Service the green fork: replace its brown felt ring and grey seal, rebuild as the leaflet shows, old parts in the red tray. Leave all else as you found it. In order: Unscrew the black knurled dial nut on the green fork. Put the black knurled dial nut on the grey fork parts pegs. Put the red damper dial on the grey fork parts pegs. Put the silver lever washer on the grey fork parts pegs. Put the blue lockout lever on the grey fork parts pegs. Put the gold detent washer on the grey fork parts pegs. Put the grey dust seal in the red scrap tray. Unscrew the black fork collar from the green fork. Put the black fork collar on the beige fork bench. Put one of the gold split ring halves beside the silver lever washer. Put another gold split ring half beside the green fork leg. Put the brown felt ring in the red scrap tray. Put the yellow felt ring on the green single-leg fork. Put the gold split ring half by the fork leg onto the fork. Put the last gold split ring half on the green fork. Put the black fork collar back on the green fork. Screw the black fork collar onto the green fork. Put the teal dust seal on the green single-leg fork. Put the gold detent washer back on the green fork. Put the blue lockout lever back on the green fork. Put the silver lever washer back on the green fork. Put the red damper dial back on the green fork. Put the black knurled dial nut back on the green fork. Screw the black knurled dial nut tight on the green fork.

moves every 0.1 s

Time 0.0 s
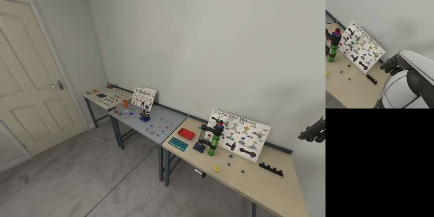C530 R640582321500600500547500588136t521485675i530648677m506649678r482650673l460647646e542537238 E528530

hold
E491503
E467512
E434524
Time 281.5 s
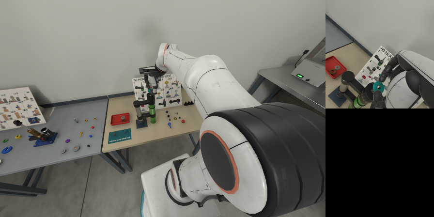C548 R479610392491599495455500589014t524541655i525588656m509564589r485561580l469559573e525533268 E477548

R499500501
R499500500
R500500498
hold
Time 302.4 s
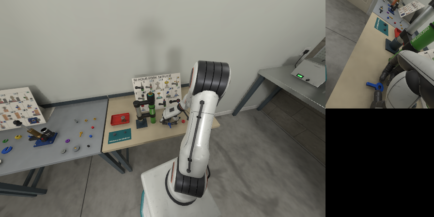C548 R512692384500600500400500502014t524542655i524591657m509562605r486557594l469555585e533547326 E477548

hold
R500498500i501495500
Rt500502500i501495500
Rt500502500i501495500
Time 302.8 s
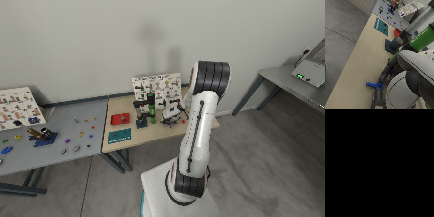C548 R512691384500600500400500502007t524545655i525586657m509562605r486557594l469555585e533546325 E477548

Rt500500499i500499499r500500499l501501499
Rt501502498i500497498m500500496r500500496l501501497
Ri500498498r500500496l501501496
Rt501505498i501496498m500500495r500500496l501501496
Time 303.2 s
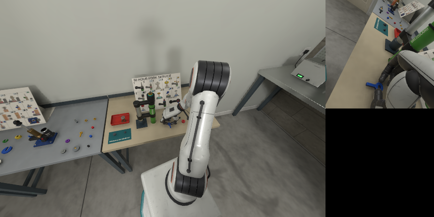C548 R512691384500600500400500502008t525545654i525585656m509562601r486557590l470556581e533546325 E477548

Rm500500495r500500496l501501496
Rr500500496l500501497
Rt500504499i500496499m500500496r500501496l500501497
Rt500503499i500498499m500501496l500501497
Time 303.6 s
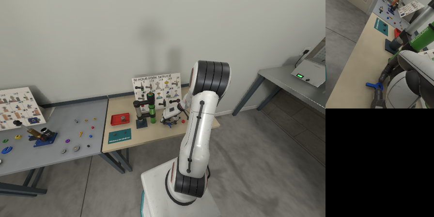C548 R512691384500600500400500502008t524545655i525585656m509562595r486558585l470558577e533546325 E477548

Rm500501498r499502498l500500499
Rm500500501r499501500
Ri500498500m500500502l500499501
R500498499
hold
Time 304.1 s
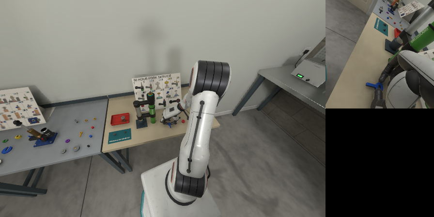C548 R512691384500600500400500502008t524545655i525585657m509562595r486559584l469557577e533546325 E477548

R500498499
R500497500m500500501r500500501l501500501
R500496500
hold
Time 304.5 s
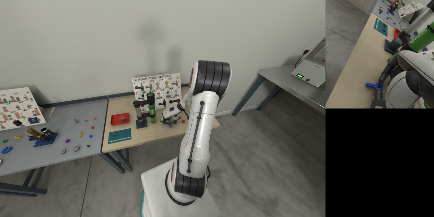C548 R512690384500600500400500502008t524545655i525586657m509562596r486558585l469557577e533546324 E477548

hold
hold
R500488499
R500474499
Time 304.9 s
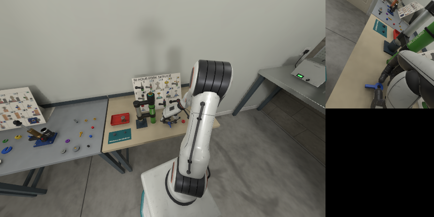C548 R512686384500600500400500502007t524546654i525586657m509562596r486558586l469557578e532545323 E477548

R498459500
R496450500i500497499
R495444501500501500500t500502500i501497499
R500502499500500500500t500501501i500498500m499499509r500499508l501498507
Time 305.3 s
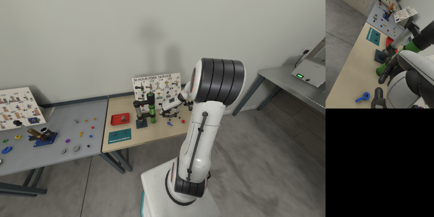C548 R510667385500600503400500502003t525548654i526582656m509562597r486558586l470557578e529538310 E477548

Rt500504501i501496501
Rt500504501i500496501
Rt499504500i500495500m500501502
Rt500504500i501494500
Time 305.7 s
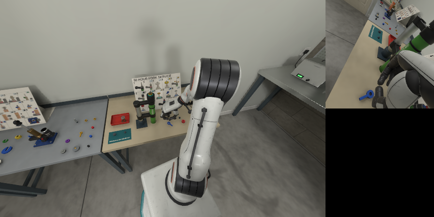C548 R511675384500600501400500502000t524553655i526578657m509561605r486557593l470555585e530540314 E477548

Rt500500499i500502499
R500504501500495500500t500493500i499510499
R500509502500489500500t500487500i498515499
R500513502500485500500i498511500
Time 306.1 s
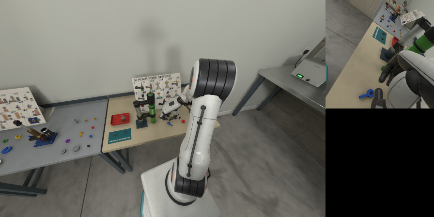C548 R511677385500600501400500491010t524544655i525589656m509562606r486557593l470555585e530542317 E477548

R500513502500483500500
R499512501499482500500
R499513501499482499500
R500514501500485499500
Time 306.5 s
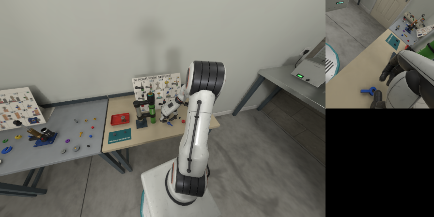C548 R511683385500600501407500464015t524541654i524592656m509562606r486557593l470555585e530547327 E477548

R500515500500489500500
R500511499500494500500
R500505499
hold
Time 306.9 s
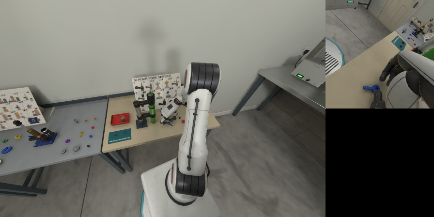C548 R511687385500600500410500457015t524541654i524592656m509562606r486557593l470555585e530550331 E477548

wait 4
R500499499
hold
hold
R500505499
R501510499
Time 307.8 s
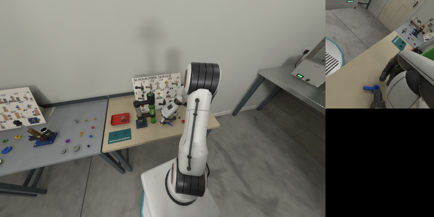C548 R511688385500600501409500458015t524541654i524592656m509562606r486557593l470555585e530551332 E477548

R501511499499500500500
R500508500
R500505500
hold
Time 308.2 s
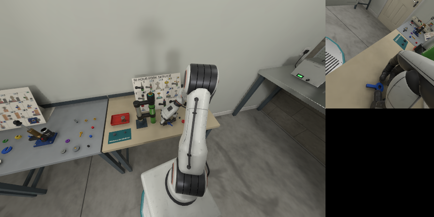C548 R511692385500600499409500458015t524541654i524592656m509562606r486557593l470555585e530553334 E477548

hold
R500498499t500504500i500498500
R500497499t500506500i500495500
hold
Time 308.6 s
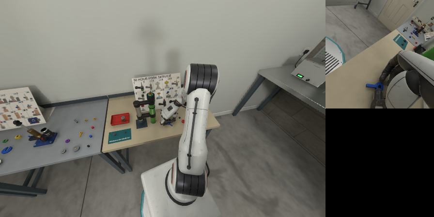C548 R511691385500600500409500458009t524546654i525589656m509562605r486557593l470555585e530552334 E477548

Ri501495500
R500499499t500497500i501495500
Rt500499499i500498499
Rt501502498i500498498m500500496r500500497l500501497
